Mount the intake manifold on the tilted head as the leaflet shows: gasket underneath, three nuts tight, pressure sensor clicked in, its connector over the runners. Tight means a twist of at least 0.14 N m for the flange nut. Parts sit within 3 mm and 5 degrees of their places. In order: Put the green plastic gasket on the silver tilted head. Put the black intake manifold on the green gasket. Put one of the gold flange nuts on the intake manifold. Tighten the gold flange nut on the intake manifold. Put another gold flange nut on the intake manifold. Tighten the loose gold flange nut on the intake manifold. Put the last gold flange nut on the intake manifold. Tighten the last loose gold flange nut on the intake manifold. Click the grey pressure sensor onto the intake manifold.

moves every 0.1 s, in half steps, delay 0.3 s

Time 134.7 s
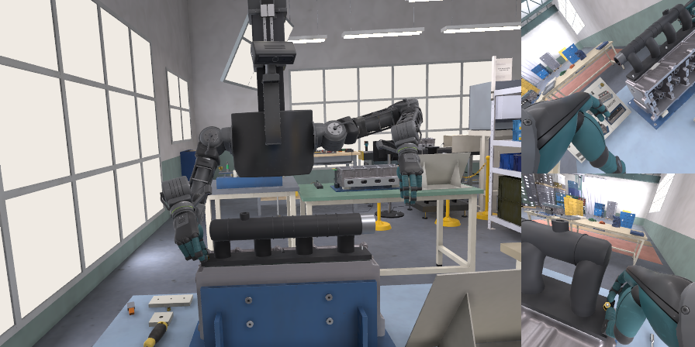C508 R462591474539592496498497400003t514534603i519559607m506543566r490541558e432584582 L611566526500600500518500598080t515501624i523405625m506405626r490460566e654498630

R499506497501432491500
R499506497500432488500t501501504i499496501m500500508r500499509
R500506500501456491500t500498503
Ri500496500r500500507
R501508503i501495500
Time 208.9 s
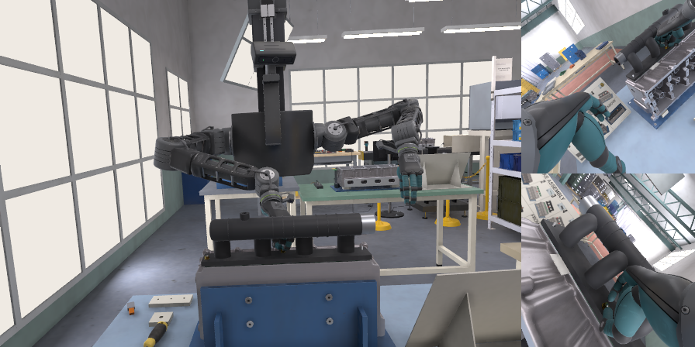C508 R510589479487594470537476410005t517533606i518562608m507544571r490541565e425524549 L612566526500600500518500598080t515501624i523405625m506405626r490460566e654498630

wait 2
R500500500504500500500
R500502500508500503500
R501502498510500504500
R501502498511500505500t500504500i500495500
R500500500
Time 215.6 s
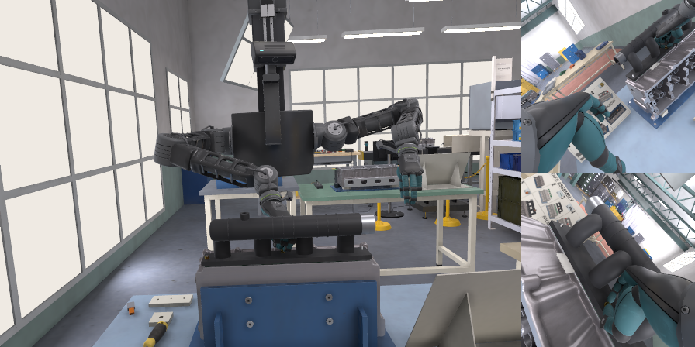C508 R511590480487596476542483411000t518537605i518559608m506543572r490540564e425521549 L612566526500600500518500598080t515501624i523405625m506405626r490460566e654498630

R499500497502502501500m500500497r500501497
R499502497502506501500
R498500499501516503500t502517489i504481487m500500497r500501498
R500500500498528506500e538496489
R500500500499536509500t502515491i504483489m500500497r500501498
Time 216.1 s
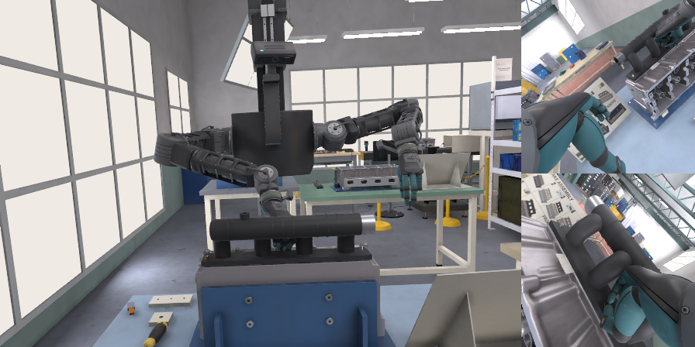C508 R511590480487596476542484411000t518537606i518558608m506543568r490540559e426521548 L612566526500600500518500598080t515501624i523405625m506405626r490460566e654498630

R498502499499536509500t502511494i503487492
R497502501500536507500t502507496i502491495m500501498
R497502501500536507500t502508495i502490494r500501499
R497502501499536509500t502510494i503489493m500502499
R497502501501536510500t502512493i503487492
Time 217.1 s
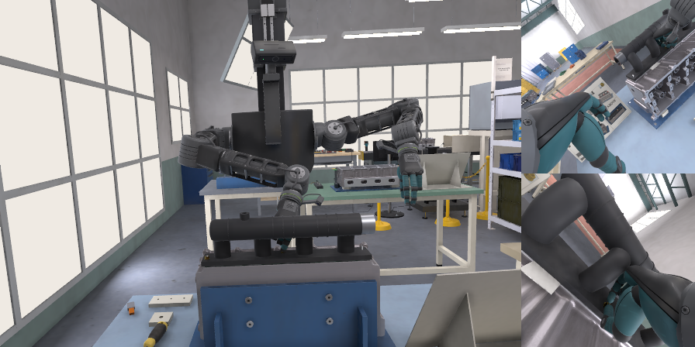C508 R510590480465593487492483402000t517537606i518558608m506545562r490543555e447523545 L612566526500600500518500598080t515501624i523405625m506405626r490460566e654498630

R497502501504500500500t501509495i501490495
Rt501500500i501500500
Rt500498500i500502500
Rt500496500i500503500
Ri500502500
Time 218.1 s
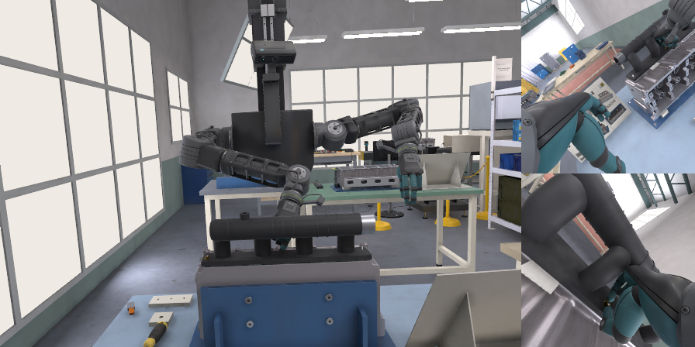C508 R510590481465593489491484402004t517534606i519561608m506545562r490543555e447524545 L612566526500600500518500598080t515501624i523405625m506405626r490460566e654498630

R495496497497442486500m500499504r500499503
R489498498500440486500t500499500m500499505r500498504e409486516
R492498497501454491500i499500500m500500506r500499505e433486516
R496498500500476496500m500499505r500499503e466496509
Rr500499503
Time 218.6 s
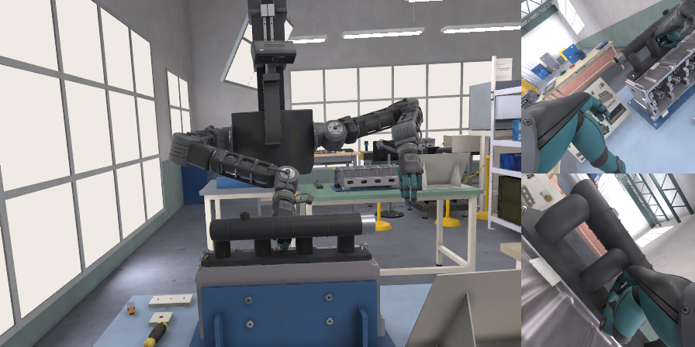C508 R510589480475594476514478403004t518534606i519561608m506545563r490543556e436521546 L612566526500600500518500598080t515501624i523405625m506405626r490460566e654498630

Rr500500504
Rr500500504
hold
hold
R500502500499488497500
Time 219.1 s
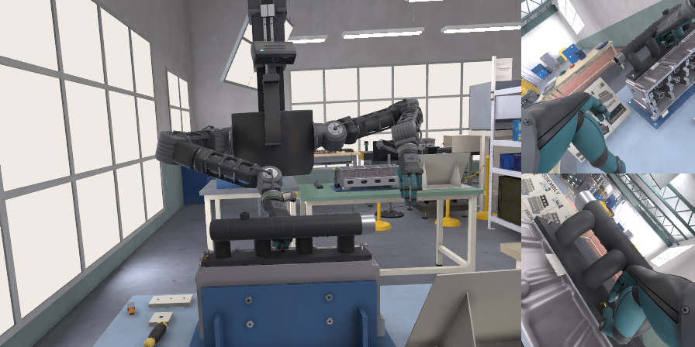C508 R509589479484595471533478408004t517533606i518561608m506543570r490540562e427520548 L612566526500600500518500598080t515501624i523405625m506405626r490460566e654498630

R503502499500476496500
R504502500500472496500m500500501
R506502502500472496500r500500499
R504502500502482497500
R500504500504492500500
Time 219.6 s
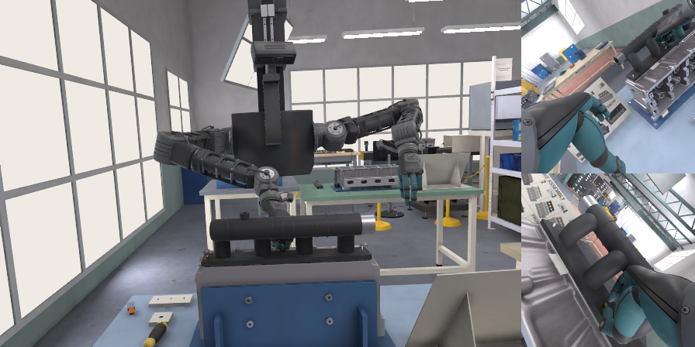C508 R510589479488595470540477411004t517533606i518561608m506543570r490541565e425520549 L612566526500600500518500598080t515501624i523405625m506405626r490460566e654498630

R501502498506498502500
R503502499t500504500i501495500m500500503r500500502
hold
R501500498502500501500t500504501i501495500
R501500498i499500500r500500501
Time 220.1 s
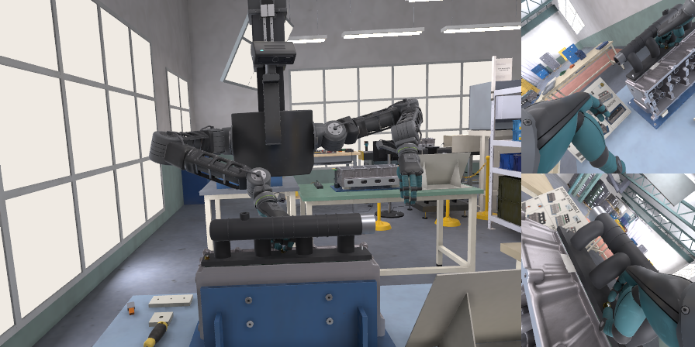C508 R511590480493596471551478417004t517533606i518561608m506543571r490541564e422520550 L612566526500600500518500598080t515501624i523405625m506405626r490460566e654498630

Rt500500499i500496498
Rt501507495i502489494m500500498r500500498
Rt502514490i503483489m500500497r500500497
Rt502516490i504482488m500500497r500500497
Rt503517489i504481487m500500497r500500497
Rt502517489m500500497r500500497
R501500498503502502500m500500497
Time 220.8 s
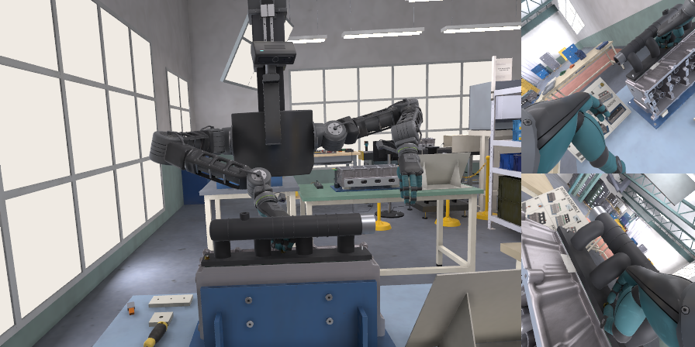C508 R511590480493595471551478417000t518536606i519558608m506543572r490540564e422520550 L612566526500600500518500598080t515501624i523405625m506405626r490460566e654498630

Rm500500497r500501497
hold
R500502500500502500500m500500497r500501498
R500502500502506501500
R500502500504520505500m500501497r500501498e525496490
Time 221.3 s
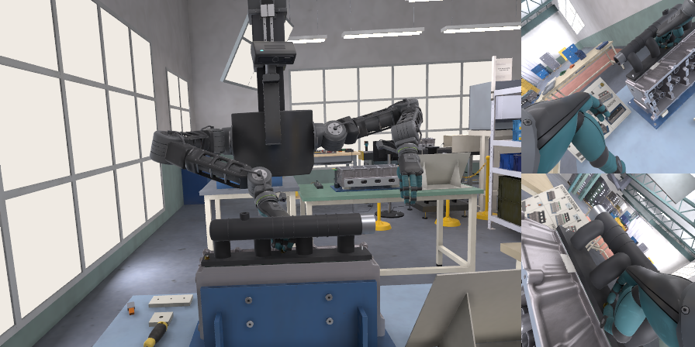C508 R511590480492596472551480416000t518536606i518557608m506543567r490540559e422519550 L612566526500600500518500598080t515501624i523405625m506405626r490460566e654498630

R500502500505534508500
R502502501504542509500
R501502503502544508500m500501499r499501500e555500485
R501502503502542508500
R501502503499542509500
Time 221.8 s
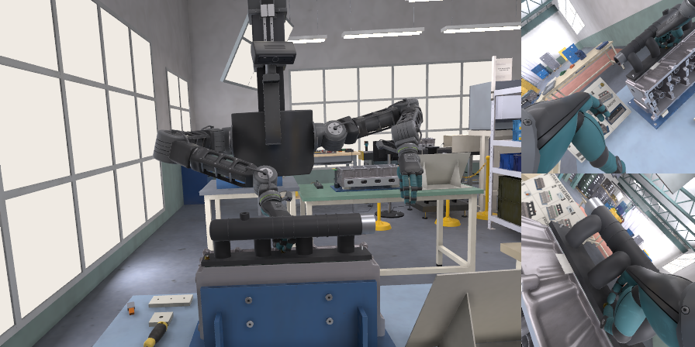C508 R510590480486596475540482410000t518536606i518557608m506544563r490542556e427519548 L612566526500600500518500598080t515501624i523405625m506405626r490460566e654498630

R501502503501544510500t502516490i504483489
R499502502501542510500i504482488
R499502502502528508500t503517489i504481487
Rt502512493i503486491
R497502501504504500500t501504498i501495498
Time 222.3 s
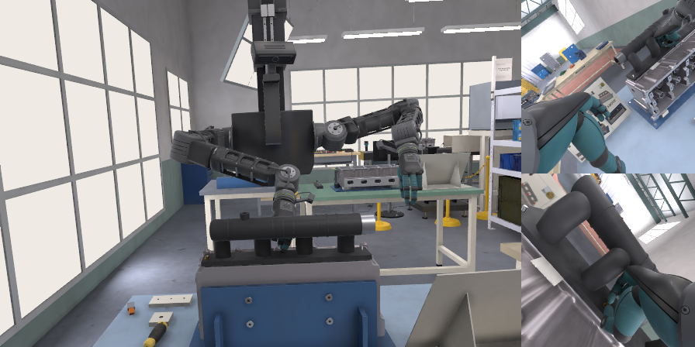C508 R510590480470594483504484401000t517537606i518558609m506545562r489543556e442520545 L612566526500600500518500598080t515501624i523405625m506405626r490460566e654498630

Rt500499500i499501500
Rt500496500i499503500
Rt500495500i499504500
Rt500497500
hold
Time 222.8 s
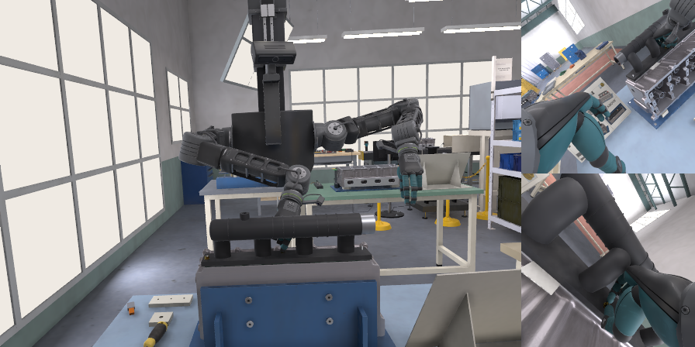C508 R510590480465593487492483402000t516537606i519558609m506545562r489543556e447521545 L612566526500600500518500598080t515501624i523405625m506405626r490460566e654498630

R501496498496498500500
R499494497489494498500e491486499
R499494497490474494500m500499502r500499501
R497498498496452488500i500500499m500499505r500499504
R492498497499442487500m500499505r500499505
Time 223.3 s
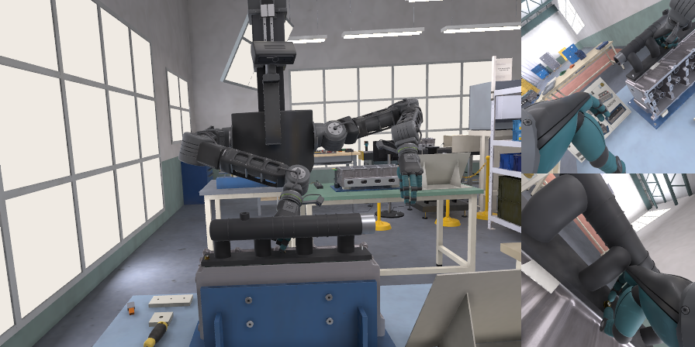C508 R510590481465593486492483402005t516534606i518562609m506545562r489543556e447521545 L612566526500600500518500598080t515501624i523405625m506405626r490460566e654498630

R489498498500446488500t501499500i500499499m500499506r501499505
R494498498502466494500m500500505r501498503
R498498499502486497500m500500503r501500503
Rr500500503
R498500499
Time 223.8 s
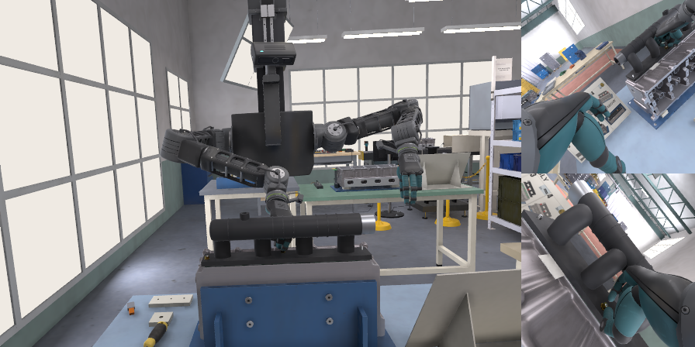C508 R509589479481594472527478406005t517533606i518562608m506544568r489541561e430518547 L611566526500600500518500598080t515501624i523405625m506405626r490460566e654499630

Re500494500
hold
hold
hold
R504502500497492498500
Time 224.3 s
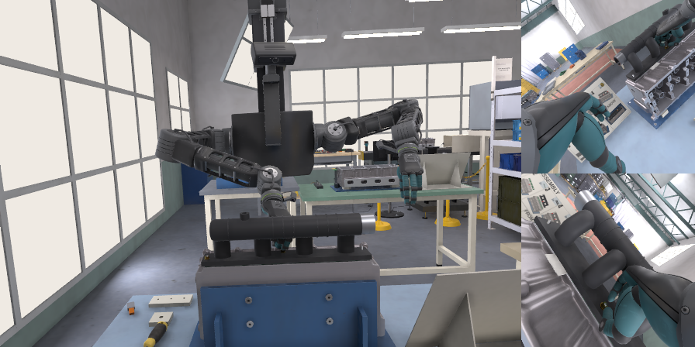C508 R509589480485595472532478408005t517533606i518562608m506544571r490541565e428518548 L612566526500600500518500598080t515501624i523405625m506405626r490460566e654498630

R508502503498486496500r500500499
R505504503502488497500t500500501m500500501
R504502500506494502500m500500502r500500501
R503504499510498504500
R502502501510500504500t500505500i501495500m500500503
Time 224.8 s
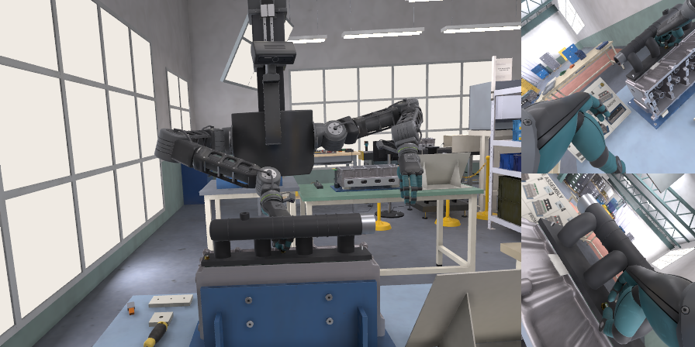C508 R510589479487595470537477410005t517533606i518562608m506544571r490541565e427518548 L612566526500600500518500598080t515501624i523405625m506405626r490460566e654498630

Rr500500501
Ri501495500
Ri500500499
Rt500497500i500498499
Rt501504496i501492495m500500498r500500499
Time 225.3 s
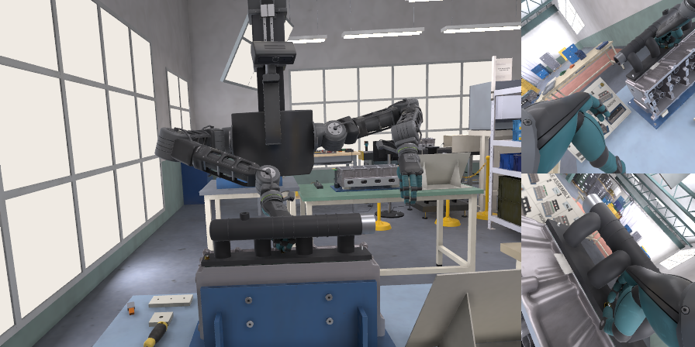C508 R511590480486596476539483410000t517536607i518559609m507543574r490540565e428517548 L612566526500600500518500598080t515501624i523405625m506405626r490460566e654498630

Rt501508494i502488493m500500497r500500497
Rt501505497i502491496m500500497
Rt501506497i502491496m500500497r500500497
Rt501507496i502490495m500500497r500501497
R500502500t501508496m500500497
R500502500502502501500i502489494m500500497
Rt501509495r500501499
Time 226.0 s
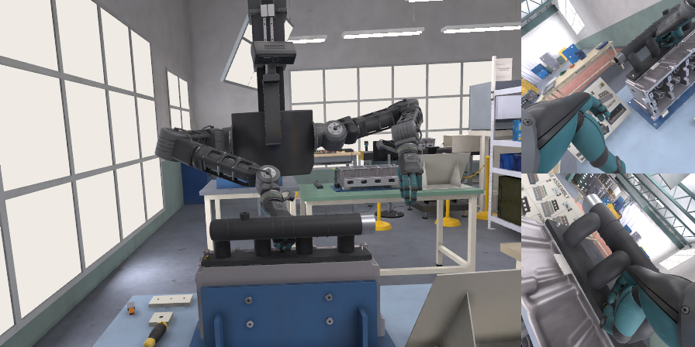C508 R511590480486596475539482410000t518536606i519557608m507543571r490540562e428517548 L612566526500600500518500598080t515501624i523405625m506405626r490460566e654498630

R500502500500502500500
R503502502502502501500t500510494i500488492m500501499
R503502502504514505500
R503504502505526508500t501511494i500487492m500501499r500500499e543494489
R502502501502534508500t503512493m500500499
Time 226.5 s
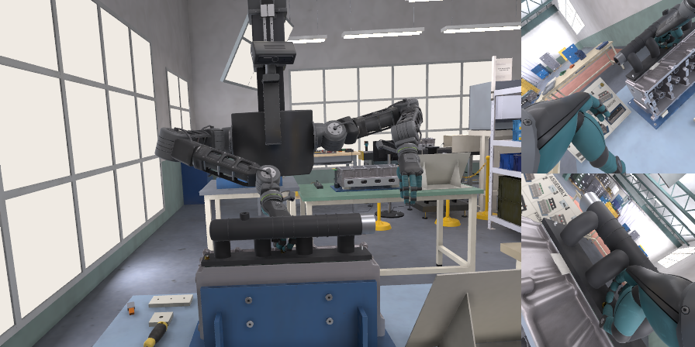C508 R510590480486596475537482409000t519536605i522557608m507543567r490542559e428517548 L611566526500600500518500598080t515501624i523405625m506405626r490460566e654498630

R501502503499536509500t504513493i503486492m500500498r500500498
R499502502501536510500i503485491
R501502503502536508500t504514492i504485490r500501499
R499502502502538508500i504484489
R499502502503536507500t504514491i504483488
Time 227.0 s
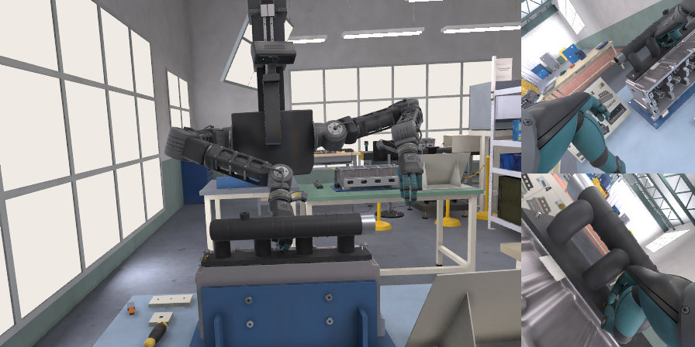C508 R510590480476595480516484403000t516537605i518557608m507544565r490542558e437517546 L612566526500600500518500598080t515501624i523405625m506405626r490460566e654498630

R499502502504524505500t504515491m500500499r500500499
Rt503511494i503485491
R497502501504504500500t501504498i501494497m500500499r500500499
Rt500499500i500501500m500500501r500500501
Rt500496501i499503500m500500501r500500501
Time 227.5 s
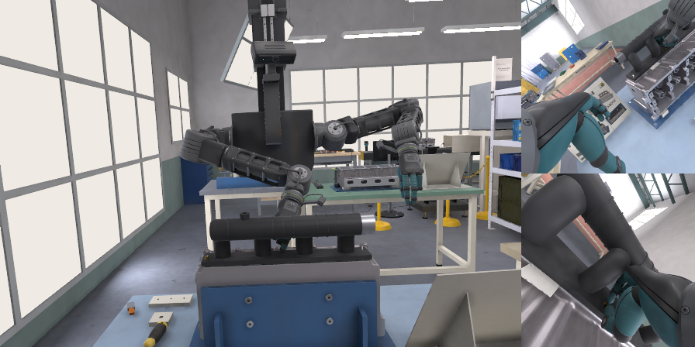C508 R510589480464593488489483402000t516537605i518558609m507544564r490543557e449520544 L612566526500600500518500598080t515501624i523405625m506405626r490460566e654498630

Ri499503500
Rt500497500
R498500499501500498500i500501500
R499498497496500500500
R499494497491494499500e491490499
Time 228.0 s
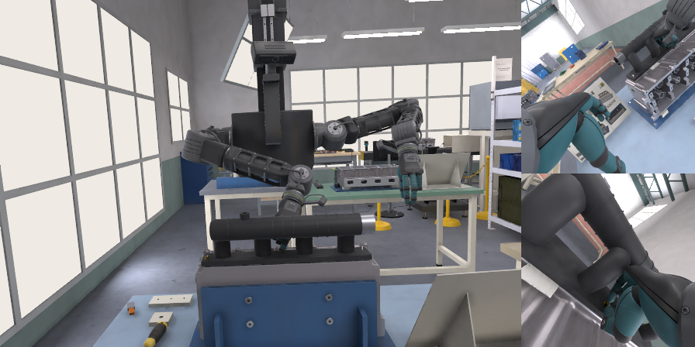C508 R510590481464593489487484402003t516535606i518561609m507544564r490543557e450520544 L612566526500600500518500598080t515501624i523405625m506405626r490460566e654498630

R501494498490466494500
R498496496494440487500
R490498496500434486500e398480515
R489498498500444488500i500500499m500499504r500499504e415482517
R494498498500466493500m500499506r500499502
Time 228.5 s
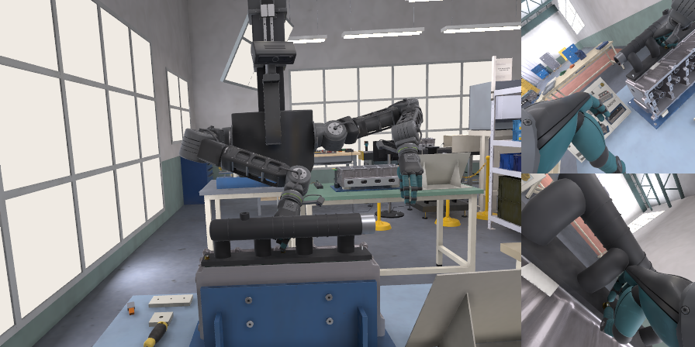C508 R510589480467593481496479402004t516534605i518562609m507544564r490543557e446518545 L612566526500600500518500598080t515501624i523405625m506405626r490460566e654498630

R498498499500486496500t501499501r500499503
Rr500499504
hold
Rr500499504
Rr500500502
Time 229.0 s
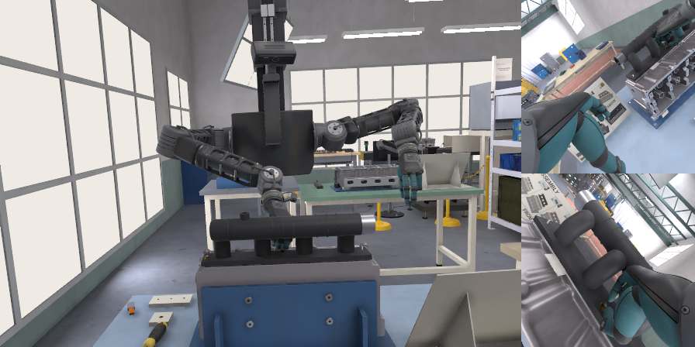C508 R509589479484594471532477408004t516534606i518562608m507543570r490542560e429515548 L612566526500600500518500598080t515501624i523405625m506405626r490460566e654498630

hold
R498500499
hold
Rr500500499
R497500498498502511500
R492500497491504530500
R493498493481506530500r500501499
R498496489472504511500r500501499
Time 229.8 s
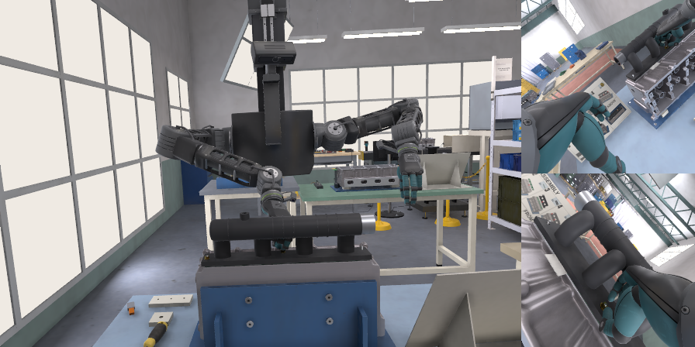C508 R509589479485595471532477408005t517533606i518562608m507543570r490540564e429515548 L612566526500600500518500598080t515501624i523405625m506405626r490460566e654498630

R505496492477498483500e483510504
R512498503498488463500e456510510
R517498506513480449500e434514517
R526498504519476444500t501501499
R523502508529484459500t503502499r500499499
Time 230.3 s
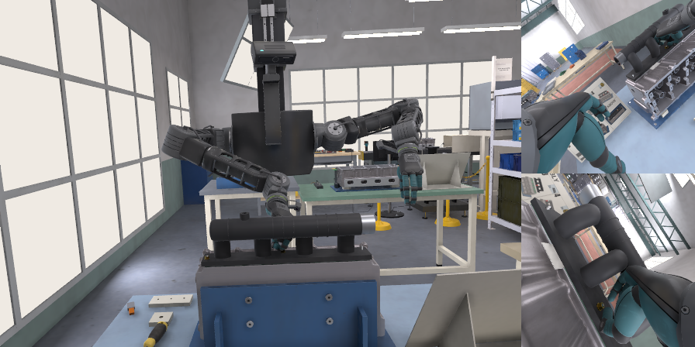C508 R509588477474587458533466412005t517533606i518561608m507543570r490541563e433516546 L612566526500600500518500598080t515501624i523405625m506405626r490460566e654498630

R515506517544494487500t507502499e496486502 Le500500500
R504510519549500512500t506503498e519484493 Le500500500
R490504512526504533500t502501499m500500501r500500502e536490488
R480502502499504549500t500499500m500500502
R478500493484506559500t499499501
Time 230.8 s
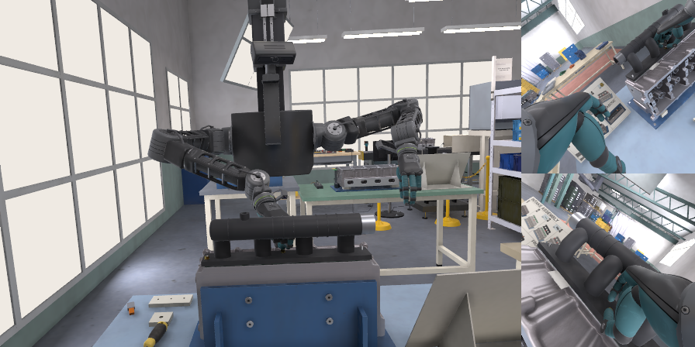C508 R513589481509597477534475409005t516533606i518562608m507543570r490541562e422517550 L612566526500600500518500598080t515501624i523405625m506405626r490460566e654498630

R470500488474508555500
R476494478459506535500i500495499
R501490477446502499500i500498499e508506498
R511492486467494470500i500499500
R516496501499484454500
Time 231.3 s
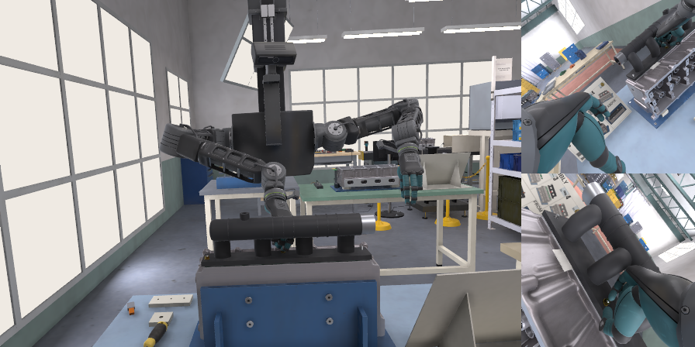C508 R508590481472594479533489406005t518533606i518563608m507543572r490541564e433514547 L612566526500600500518500598080t515501624i523405625m506405626r490460566e654498630

R521498504516478446500
R526500504522478447500t502502499i500501500e440516519
R519504512536486473500t505502498e479490508 Le501496498
R510508521549496501500t508503498e508478498
R496506517539502525500r500500501e524490492
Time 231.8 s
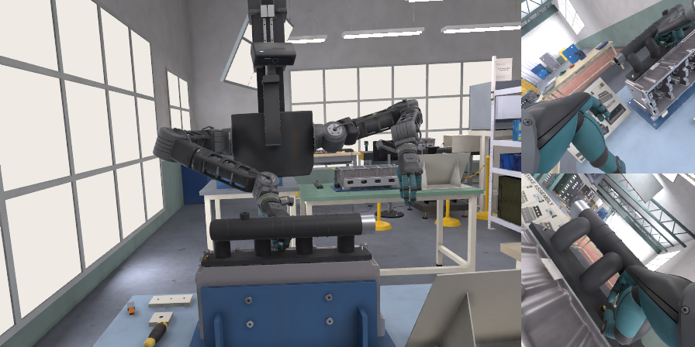C508 R511589478497592462532465412006t513531607i518560608m507543572r490541564e425518549 L611566526500600500518500598080t515501624i523405625m506405626r490460566e654499630

R484502506511504543500t500500501m500500501
R482500495490506553500t499499501
R474502493481506559500i500498499
R479498489468508543500i500497499
R495492478447506509500e519504496
